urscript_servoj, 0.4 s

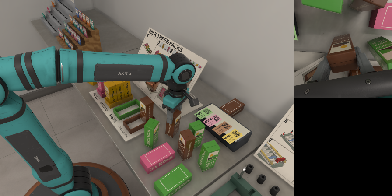R joints 15 -14 116 0 78 -123, 493 -114 98, 0 0 -100, -95 -32 0, 48. Base. Camera 80 -555 694, 42 64 -64, 84 -54 0
servoj([0.2565, -0.2453, 2.0268, -0.0025, 1.3606, -2.1528])
rq_move(144)
set_base([0.000, 0.000, 0.0000])

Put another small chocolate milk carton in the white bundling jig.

servoj([0.2575, -0.2535, 1.9185, -0.0026, 1.4772, -2.1540])
rq_move(152)
set_base([0.000, 0.000, 0.0001])
